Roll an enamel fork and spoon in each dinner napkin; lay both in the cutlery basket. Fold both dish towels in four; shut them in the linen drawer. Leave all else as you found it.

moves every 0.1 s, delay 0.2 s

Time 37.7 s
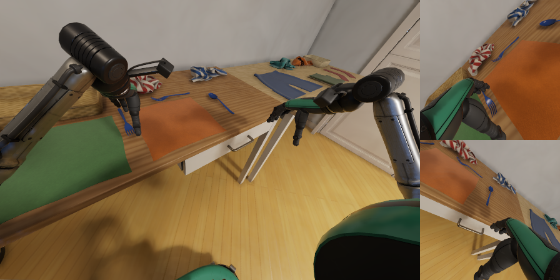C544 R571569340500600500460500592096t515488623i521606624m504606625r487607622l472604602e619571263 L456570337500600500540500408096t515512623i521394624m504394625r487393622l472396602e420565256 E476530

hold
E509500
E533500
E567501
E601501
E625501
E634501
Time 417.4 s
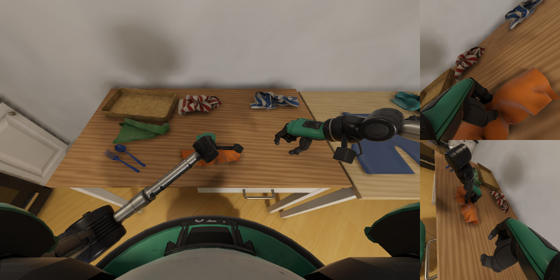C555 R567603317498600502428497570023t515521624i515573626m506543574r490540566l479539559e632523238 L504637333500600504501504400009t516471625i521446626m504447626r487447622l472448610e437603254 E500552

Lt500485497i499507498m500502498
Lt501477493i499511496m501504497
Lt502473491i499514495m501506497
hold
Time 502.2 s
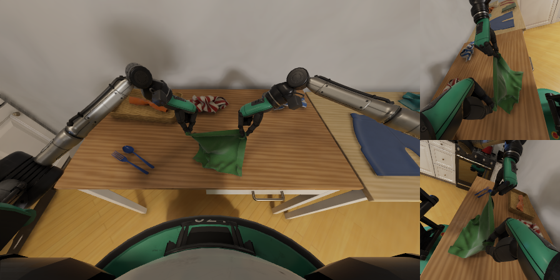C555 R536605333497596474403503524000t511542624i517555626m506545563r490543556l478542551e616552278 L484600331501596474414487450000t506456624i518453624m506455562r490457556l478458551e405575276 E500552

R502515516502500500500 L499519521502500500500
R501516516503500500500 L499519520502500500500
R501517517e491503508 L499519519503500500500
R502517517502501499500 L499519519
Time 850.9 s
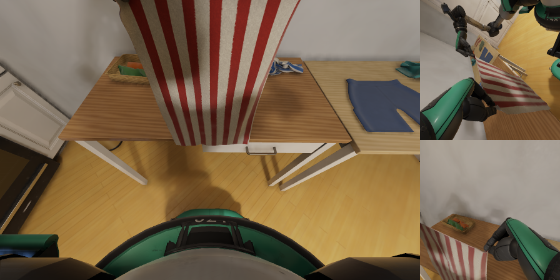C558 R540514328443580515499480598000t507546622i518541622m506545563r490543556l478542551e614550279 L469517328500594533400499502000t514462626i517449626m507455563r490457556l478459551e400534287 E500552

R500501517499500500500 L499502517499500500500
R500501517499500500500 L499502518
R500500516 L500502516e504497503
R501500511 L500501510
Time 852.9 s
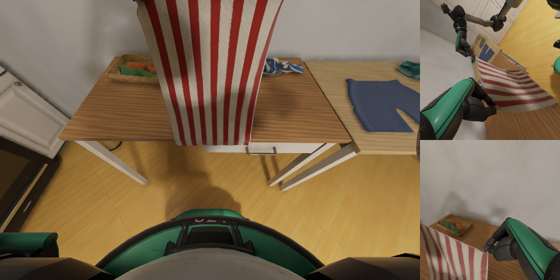C558 R540519347443581513499483598000t507546622i518541622m506545563r490543556l478542551e610552283 L469521346500595531400499502000t514462626i517449626m507455563r490457556l478459551e407533292 E500552

R502508514 L501507514
R502509514 L500508513
R502509513 L501509512
R502509512 L501509512
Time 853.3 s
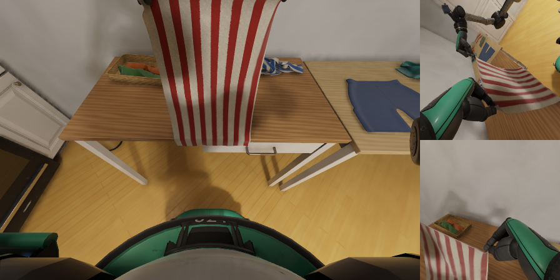C558 R540522353443581514499483598000t507546622i518541622m506545563r490543556l478542551e609553284 L469524352500595531400499502000t514462626i517449626m507455563r490457556l478459551e409534293 E500552

R502510511 L501511511
R502511510 L501512510
R503512510 L501512510
R503512510 L501511511
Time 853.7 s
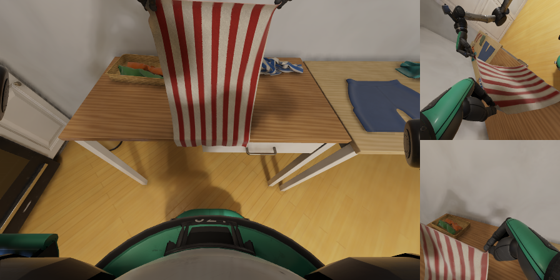C558 R541526358443581513499483598000t507546622i518541622m506545563r490543556l478542551e608555284 L470528357500595531400499502000t514462626i517449626m507455563r490457556l478459551e411535294 E500552

R503512510 L501511511
R502512510 L501512510
R502512510 L501512510
R501511509 L501512509501500500500
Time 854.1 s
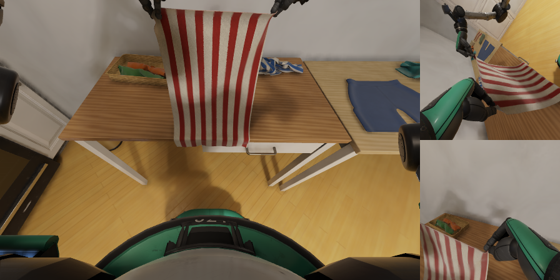C558 R542531362443581514499483598000t507546622i518541622m506545563r490543556l478542551e607557283 L471533362500595531400499502000t514462626i517449626m507455563r490457556l478459551e412537295 E500552

R501512508501500500500 L501512509
R501512508 L500512508501500500500
R501512508501500500500 L501511508502500500500
R501511509502500500500 L501511508
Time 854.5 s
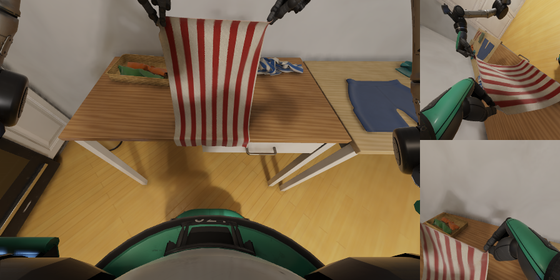C558 R542537366443581514499482598000t507546622i518541622m506545563r490543556l478542551e607559283 L471539366499595531400499502000t514462626i517449625m507455563r490457556l478459551e413539295 E500552

R501511508 L501512508
R502511508 L500511508501500500500
R502512508501500500500 L500511509
R502511507 L500510508501500500500
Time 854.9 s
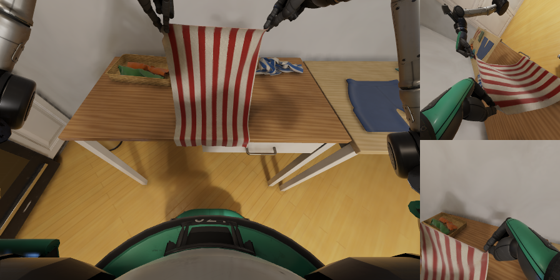C558 R542542370443580515499480598000t507546622i518541622m506545563r490543556l478542551e606561282 L471543369499594533400499502000t514462626i517449625m507455563r490457556l478459551e414541296 E500552

R502507504 L500507505
hold
hold
hold
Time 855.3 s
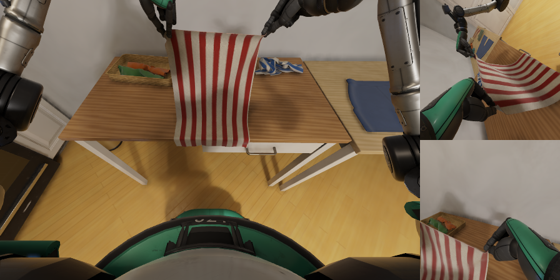C558 R543546372443580516499480598000t507546622i518541622m506545563r490543556l478542551e606563281 L472548372499594534400498502000t514462626i517449625m507455563r490457556l478459551e415542296 E500552

hold
hold
hold
hold
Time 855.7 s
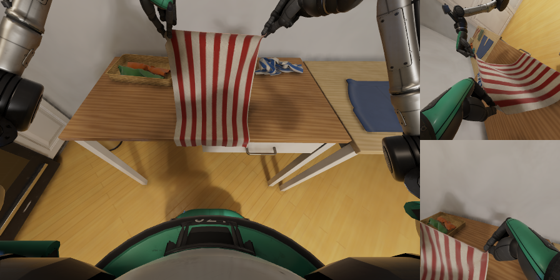C558 R543546373443580516499480598000t507546622i518541622m506545563r490543556l478542551e606563282 L472548372499594534400498502000t514462626i517449625m507455563r490457556l478459551e415542296 E500552

R501508502501500500500 L500508502501499500500e496502497
R500517505 L500516505
R500523506501500500500 L499521507501500500500
R500523506501500500500 L499521508
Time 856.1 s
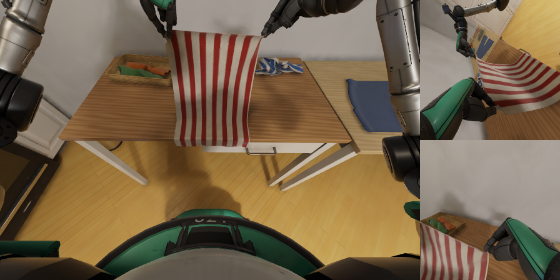C558 R543547373442580516499479598000t507546622i518541622m506545563r490543556l478542551e606564281 L472549373499594534400499502000t514462626i517449625m507455563r490457556l478459551e415542296 E500552

R500524506502500500500 L500522508502500500500
R500523506 L500521507
R500521503 L499521504502500500500
R500520500502500500500 L499520500
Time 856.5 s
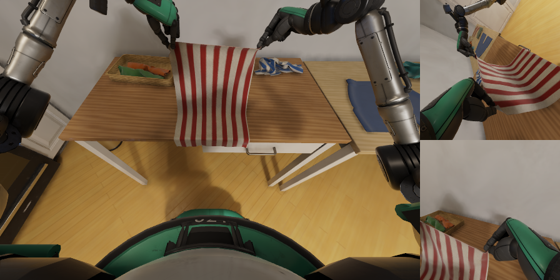C558 R542557376443580518499477597000t507546622i518541622m506545563r490543556l478542551e605568279 L472558376499593536400498502000t514462626i517449625m507455563r490457556l478459551e415546295 E500552

R501519494503500500500 L499518494503500500500
R501517488504500500500 L499516488504500500500
R501515484505500500500 L499515483505500500500
R501514481505500500500 L499514479505500500500
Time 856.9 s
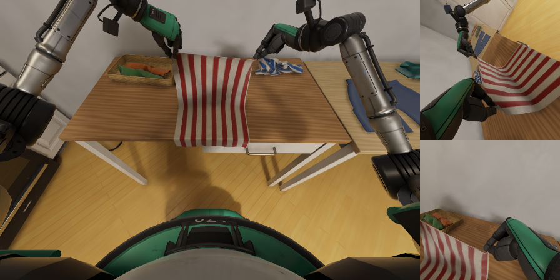C558 R542566376442579520499475597000t507546622i518541622m506545563r490543556l478542551e606572275 L472566376499592538400498502000t514462626i517449625m507455563r490457556l478459551e413551293 E500552

R501513480505500500500 L499513478505500500500
R501512479505500500500t509514495 L499513478505500499500
R502512479505500500500 L499512478505500499500
R502512478505500500500 L499512477504500500500
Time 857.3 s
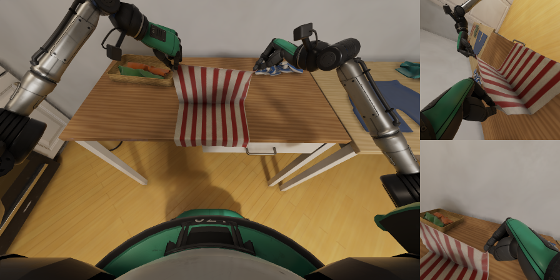C558 R543572369442578526499468595000t507546622i518541622m506545563r490543556l478542551e610575266 L472572369499589545400498502000t514462626i517449626m507455563r490457556l478459551e406556286 E500552

R501511478505500500500 L499511478504500500500e482503481
R501511477504499500500e511499474 L499511478504500500500
R501512477504499500500e510498473 L499511479504500500500
R501511477505500500500e508499472 L499511479504500500500
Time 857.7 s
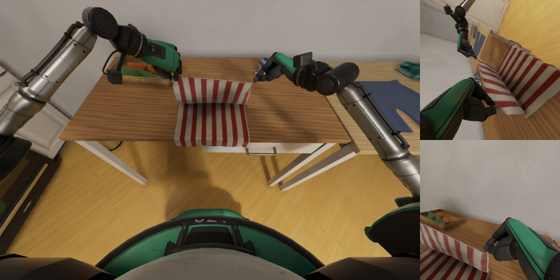C558 R543576361443576532500461592000t507546622i518541622m506545563r490543556l478542551e614577255 L472577360499586551400498502000t514462626i517449626m507455563r490457556l478459551e399560278 E500552

R500512478505500500500 L499512478504500500500
R500512479505500500500 L498513478504500500500
R500513480505500500500 L498513480504500500500
R500514480505500500500 L499514480504500500500
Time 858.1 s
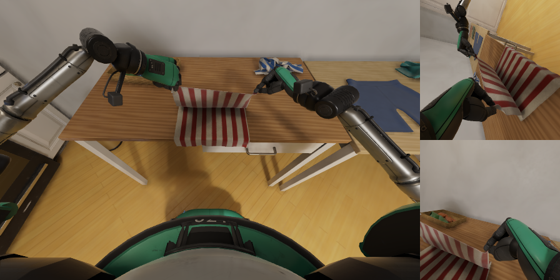C558 R543581351442573536499455589000t507546622i518541622m506545563r490543556l478542551e617577243 L472581352499583556400498502000t514462626i517449626m507455563r490457556l478459551e393560270 E500552

R500516480505499500500 L500516480505500500500
R501516481505499500500 L500517480505499500500
R501517481505500500500 L500517480505500500500
R501517481505500500500 L500517480504500499500
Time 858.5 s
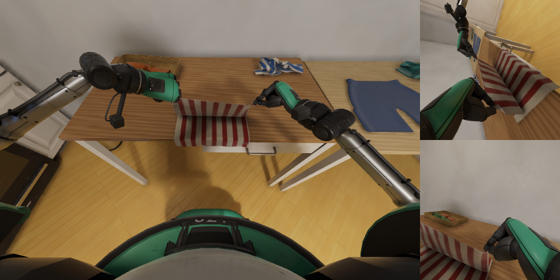C558 R543587343442570541499449586000t507546622i518541622m506545563r490543556l478542551e616579232 L472587344499579561400497502000t514462626i517449626m507455563r490457556l478459551e388560262 E500552

R500518481506500500500 L499517480504500499500
R500518483506500499500 L499518481505500500500
R500520484506500500500 L500520483506500500500
R500521485506500500500 L500522485506500500500
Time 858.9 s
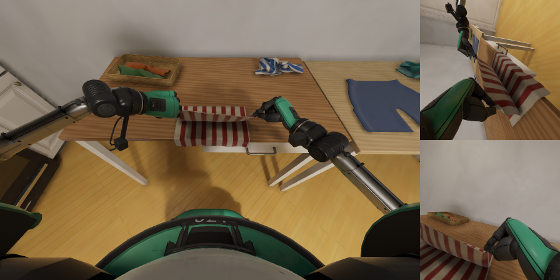C558 R543594336442567547499442581000t507546622i518541622m506545563r490543556l478542551e614581221 L472594336499575566400498501000t514462626i517449626m507455563r490457556l478459551e384559254 E500552

R500522486506500500500 L499522486505500500500
R500521488506500500500t509511496i502492496 L499522486505500500500
R500522488506500500500t509513495i502491495 L500522486506500500500
R501522489506500500500t509514495i502490495 L501521487506500500500
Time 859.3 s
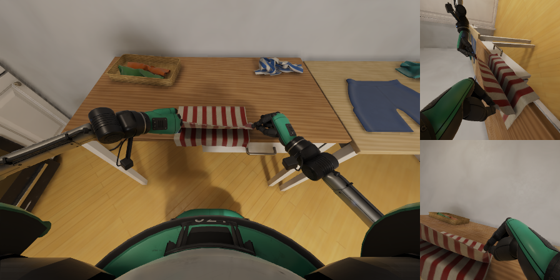C558 R543602330442562553499435576000t507546622i518541622m506545563r490543556l478542551e610582212 L472602330499569572400497501000t513461625i517449626m507455563r490457556l478459551e382559247 E500552

R500514492504499500500 L500513492
R500505497 L500505497
Rt509512496i502492496
Rt509514495i502490495
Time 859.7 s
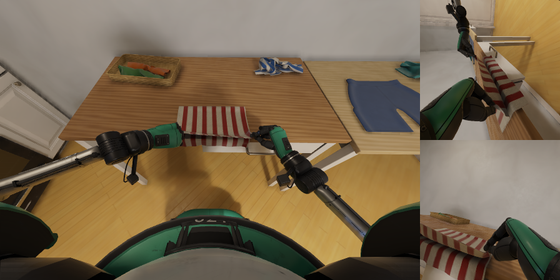C558 R543610326442558557499429571000t507546622i519540622m506545563r490543556l478542551e607583208 L472610326499564577400497501000t513461625i517449626m507455563r490457556l478459551e382561242 E500552

Rt509511496i502493496
R501501499t508506499i500497499 L500500499501500500500
R501506495503500500500t508504500i500499500 L500505497503500500500
R500511492505500500500t508505499i500498499 L500510494505500500500
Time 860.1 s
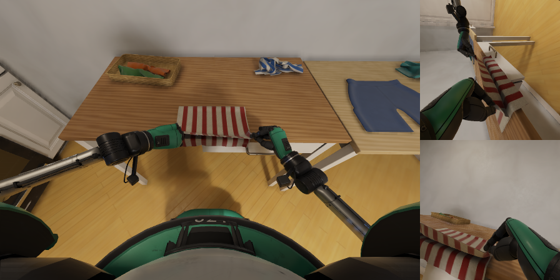C558 R543610326442558557499429571000t507546622i519540622m506545563r490543556l478542551e608582208 L472610326499564577400497501000t513461625i517449626m507455563r490457556l478459551e382561242 E500552

R500514490506500500500t509507498i501496498 L499513492506500500500
R501515490507500500500t509509497i501494497 L499513492507500500500
R501515490507500500500t508504499i500499499 L499514493507500500500
R500514491506500500500t508506499i500498499 L500514494506500500500
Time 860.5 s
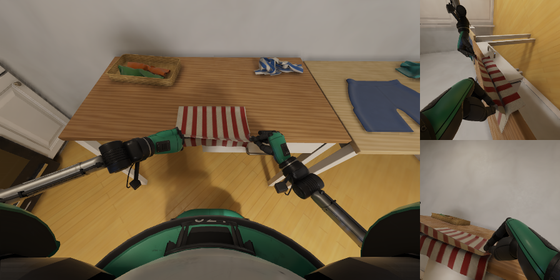C558 R543613323442554560499425566000t507546622i519540622m506545563r490543556l478542551e606583206 L472613324499560580400497501000t513461625i517449626m507455563r490457556l478459551e382563239 E500552

R500514493506500500500t508508498i500496498 L499513495506500500500
R500514496506500500500t509509497i501495497 L499512497505500500500
R501513497506500500500t509511496i501493496 L499513498505500500500
R501513498505500500500t510512495i502491495 L500512499505500500500
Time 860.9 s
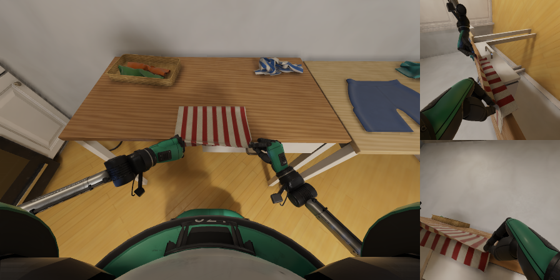C558 R543619320442548565499419559000t507547622i519540622m506545563r490543556l478542551e603585205 L472619321499552585400497501000t512461625i517449626m507455563r490457556l478459551e385568232 E500552

R501513498505500500500t510513495i502491495 L500512499505500500500
R500511498505500500500 L500511499505500500500
R500507499t509511496 L500507499
hold
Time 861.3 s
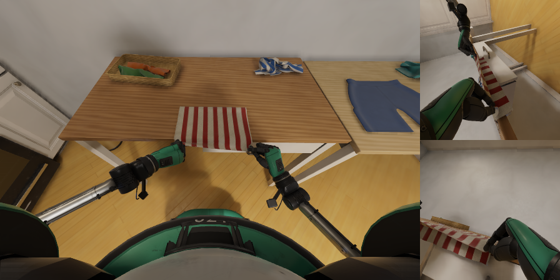C558 R543625319442543569500415553000t508549621i519538620m506545563r490543556l478542551e601587206 L472624321499546589400497501000t511460625i517449625m507455563r490457556l478459551e388574226 E500552

hold
Rt507504499i500499500
Rt507499501i499504502
L500500499
Ri499502501
Rm500499501
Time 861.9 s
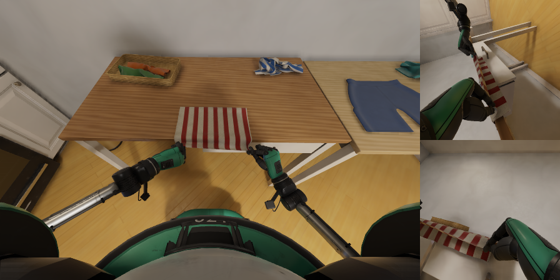C558 R543627319442541570500414550000t509551620i519538620m506546563r490543556l478542551e600588207 L472625321499544590400497501000t510460625i517450625m507455563r490457556l478459551e390576224 E500552

hold
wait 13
Rt507500501i499502501r500500501l500500501 Lt506480493i503517492
Rt507492503i498511504m500499503r500499502 Lt506491497i501507497m500500503r500501502l500501501
Rt507480504i497524505m500499504r500498506l501498505 Lt505507499i499489500m500502507r500502507l500501503
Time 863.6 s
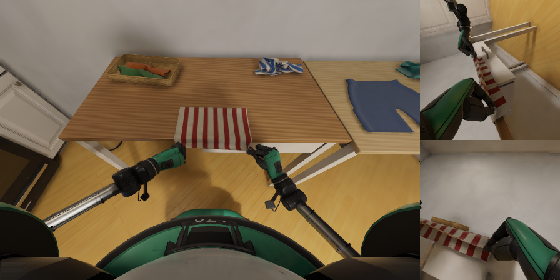C558 R543627319442541570500414550000t508550621i519538621m506545563r490543556l478542551e600588207 L472626320499544590400497501000t510460625i517450625m507455563r490457556l478459551e390576224 E500552

Rt506474504i497528505m500499506r500498507l500498505 Lt505516500i497480501m500501507r500502506l500501505
Rt507472504i496535505m500500506r500499504 Lt506518500i498480500m500500506l501501504
Rt508469504i495540507m500500506r500500502 Lt502513500m500500502r500500502
Rt511465505i494547508m500500505r500500502l500500502 Lt500505500i500496499m499500502r500500502l500500502
